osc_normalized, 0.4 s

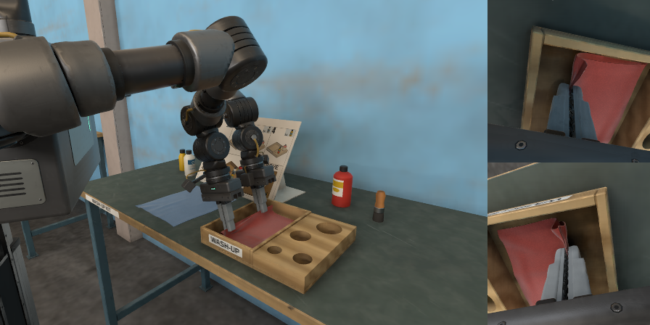R 438 -1 38, 14 -23 -96, -50 83 -26, 3. L 558 74 39, 13 -23 -97, 50 -83 26, 3. Base. Camera 266 -675 401, 29 92 -27, 95 -31 -2

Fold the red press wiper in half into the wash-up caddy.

[-0.013, 0.031, -0.032, 0.047, 0.028, 0.002, 0.93, -0.015, 0.029, -0.027, 0.036, 0.025, -0.002, 0.95, 0.000, 0.000, 0.000]
